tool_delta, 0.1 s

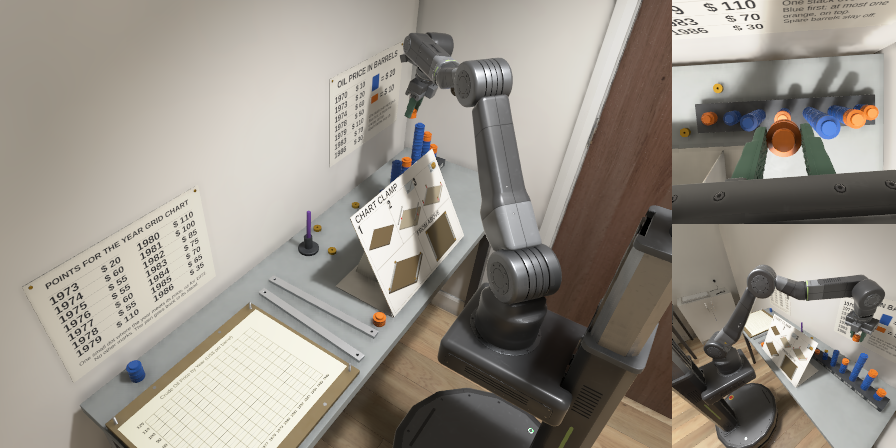R 247 719 1479, -22 97 14, 57 1 82, 32. Base. Camera 1011, 0 62 78, 100 -1 0

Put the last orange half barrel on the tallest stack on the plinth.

R494541496499501502490 B500500500
